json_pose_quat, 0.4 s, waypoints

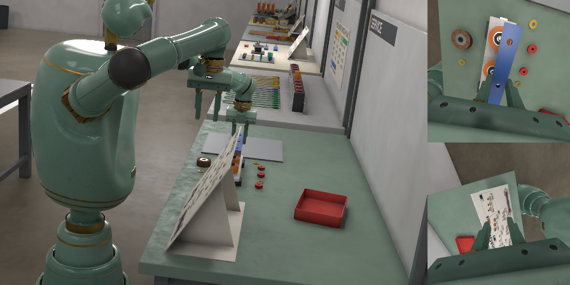R 383 -237 379, 0 0 -100, -100 4 0, 36. L 466 383 136, 1 0 -100, 100 -2 1, 30. Base. Camera 489 -1731 769, -5 95 -30, 99 8 9
{"right": {"position": [0.383, -0.237, 0.379], "rotation": [0.000, -0.694, 0.720, 0.000], "gripper": 0.036}, "left": {"position": [0.466, 0.383, 0.136], "rotation": [0.002, 0.714, 0.700, 0.004], "gripper": 0.030}, "base": [0.000, 0.000, 0.000]}

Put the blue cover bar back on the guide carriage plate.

{"right": {"position": [0.384, -0.237, 0.378]}, "left": {"position": [0.451, 0.385, 0.124], "rotation": [0.000, 0.714, 0.700, 0.001], "gripper": 0.016}}
